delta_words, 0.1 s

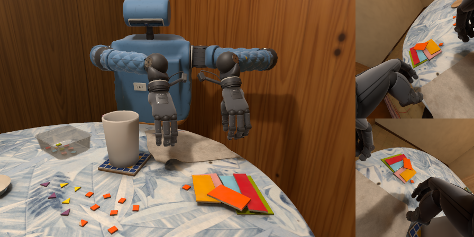R -30 292 671, -2 100 9, 21 10 -97, 38, tips 17 20 123, 26 74 125, 6 74 124, -15 74 121. L 163 291 715, -2 100 10, -22 -10 97, 38, tips 17 -20 123, 26 -74 124, 6 -74 125, -15 -74 121. Camera 1140, 0 33 94, 100 0 0

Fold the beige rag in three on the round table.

R left 3 up 12 near 10 tipnear 4 ccw 5 tipright 1 open 1t500500500i500500500m500500500r500500500 L left 6 up 13 away 4 tipnear 4 ccw 5 tipright 1 open 1t500500500i500500500m500500500r500500500
